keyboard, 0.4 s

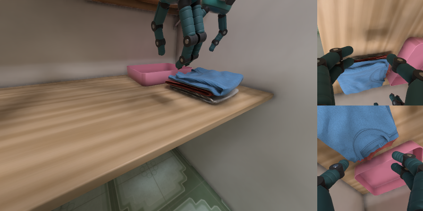R 149 -12 439, -19 96 22, -98 -16 -14, 76, tips 0 -47 145, 12 46 147, -12 46 146. L 31 13 277, 1 94 34, -60 -27 76, 59, tips 0 38 146, 12 -37 147, -12 -37 147. Base. Head 2 28. Camera 953, 0 47 88, 100 0 0

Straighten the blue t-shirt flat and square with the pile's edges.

R> a27 f9 w12 i1 q11 l3 L> a20 f7 w10 l1
